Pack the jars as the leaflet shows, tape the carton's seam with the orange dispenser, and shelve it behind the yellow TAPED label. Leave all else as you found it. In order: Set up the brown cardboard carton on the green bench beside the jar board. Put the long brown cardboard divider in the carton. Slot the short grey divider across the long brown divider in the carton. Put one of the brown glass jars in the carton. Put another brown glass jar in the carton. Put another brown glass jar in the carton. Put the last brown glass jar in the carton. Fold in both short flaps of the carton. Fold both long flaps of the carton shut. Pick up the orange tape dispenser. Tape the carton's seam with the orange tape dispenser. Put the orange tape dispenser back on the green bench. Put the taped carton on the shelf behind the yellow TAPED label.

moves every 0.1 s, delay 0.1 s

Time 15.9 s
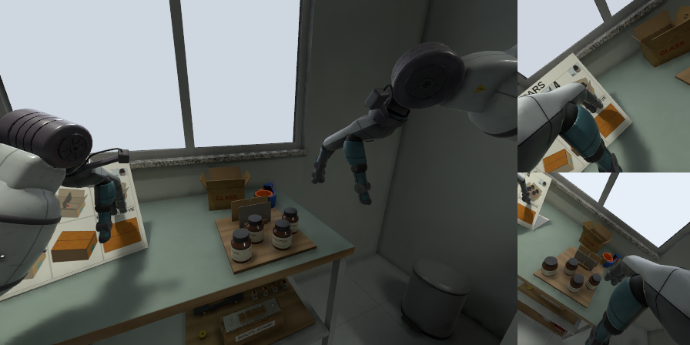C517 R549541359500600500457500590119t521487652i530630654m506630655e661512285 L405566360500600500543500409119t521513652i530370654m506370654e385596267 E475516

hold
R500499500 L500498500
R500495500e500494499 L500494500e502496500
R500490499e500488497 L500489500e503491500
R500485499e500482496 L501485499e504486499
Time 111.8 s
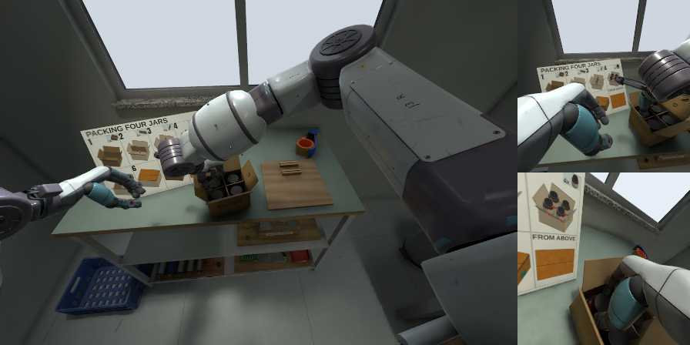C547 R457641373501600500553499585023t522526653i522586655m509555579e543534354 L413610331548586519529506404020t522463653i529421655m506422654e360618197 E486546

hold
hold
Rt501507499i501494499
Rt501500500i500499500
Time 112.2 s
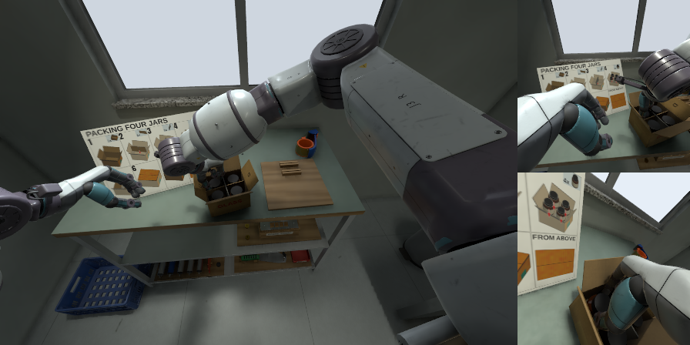C547 R457641373501600500553500585023t522526653i522586655m509555579e543534354 L413610331548586519529506404020t522463653i529421655m506422654e360618197 E486546

Rt500499500i500501500
hold
Rt500499500i500501500
Rt500499500i500502500
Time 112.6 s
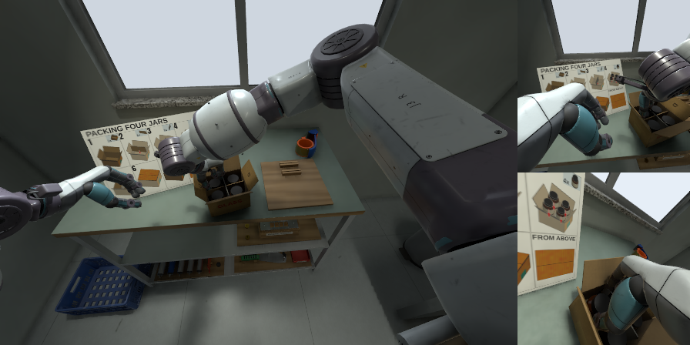C547 R457641373501600500553500585025t522525653i522587655m509555579e543534354 L413610331548586519529506404020t522463653i529421655m506422654e360618198 E486546

Rt500496500i500505500
Rt500495500i500506500
hold
R499501500t500494500i500506500
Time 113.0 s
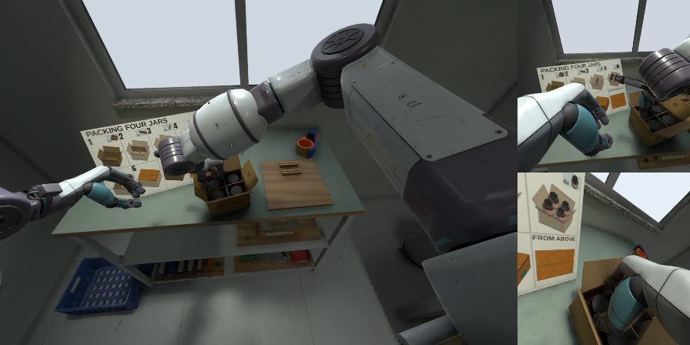C547 R457640373501600500553500585027t522524653i522589655m509555579e543534354 L413610331548586519529506404020t522463653i529421655m506422654e360618198 E486546

Ri499506500
Rt500493500i499506500
R500494501i499506500 L506502508501503501500t500496500i501504500m500503500
R500482501t500492500i499506500 L518506523504509502500t500494500i501505500m500504500
R500466501t500492500i499507500m500499504 L527509534506513503500i500506500
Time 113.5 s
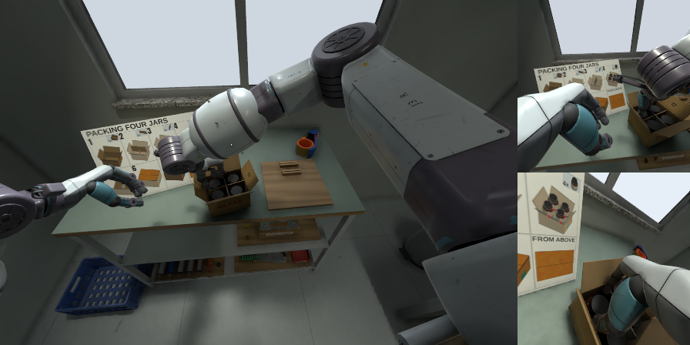C547 R457637373501600500553500585033t521521653i521594655m509555579e544532354 L416611335547586519523508403015t522460653i530424655m506424654e361619202 E486546

R500451501i500502500m500500507e508468496 L531510538507514503500t500495500i500506500m500504501
R504445500500499502500i500499500m500498509e517464495 L530509537507514503500t500496500i500506500m500504501
R511451500499497504500i500497500m500500508 L530509535508514503500t500496500i500506500m500505500
R524469502499492507500t500505500i500497500m500500508e547475495 L524507527506511503500t500495500i500506500m500506500
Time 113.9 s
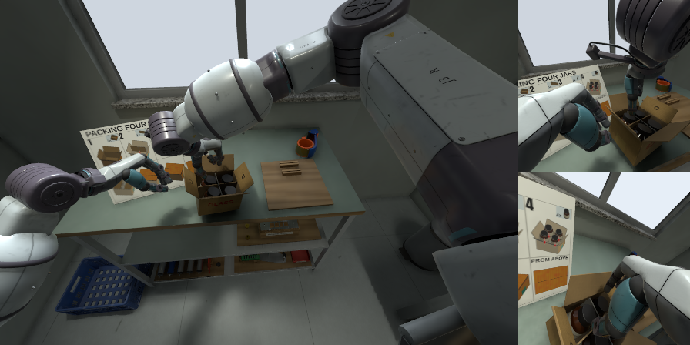C547 R459618374498600501551500586038t521515653i521595655m509553588e551519352 L428616351547587517502518402004t522454653i530431655m506429655e366624219 E486546

R538488506499487511500i501495500e569484493 L513504515t500495500m500506500
R547499508499484514500i501495500e587498489 Lt500495500m500505500
R550503508499483515500t500504500i501495500e595510484 L501501500501500500500t500497499i500504499m500501499
R550504507499483515500t500504500i500495500e596516478 Lt500493498i500505498m500502499
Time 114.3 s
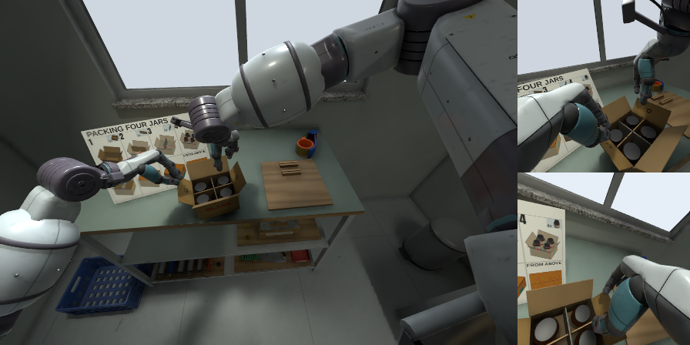C547 R475616377482598498531508595030t521521653i522590655m509554593e583517349 L431617355546587517497521402000t522450654i530434655m506435655e367625223 E486546

R550506507499483515500t500504500i500495500e594522471 Lt500492497i499507497m500503498
R550505508499483516500t500504500i500495500e591524462 Lt501487496i499509497m500504499
R551504510500482517500t500504500i500495500e586523454 Lm500503499
R554508509499481517500t500504500i500495500e579524450 L500500500
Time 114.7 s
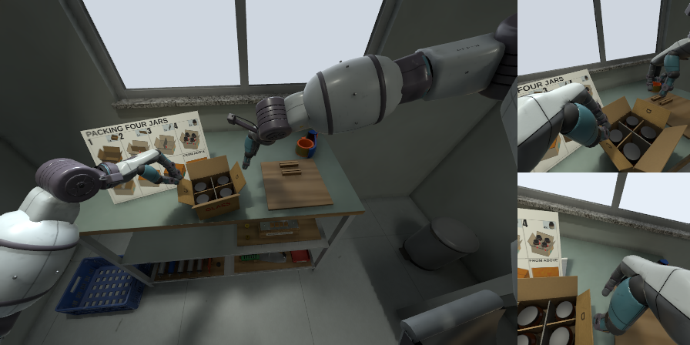C547 R494617381463592489503513599023t521525653i523584655m509554593e620525334 L431617355546587518497522402000t521448653i530435655m506437654e367625223 E486546

R546509506499485514500t500504500i500495500e559520458 Lt501493498i500506498m500501500
R525504504500492509500t500504500i501495500 Lt501494498i500505498m501500500
R506500503t500504500i500495500 Lt501495498m501500500
Rt500504500i501495500 Lm500500499
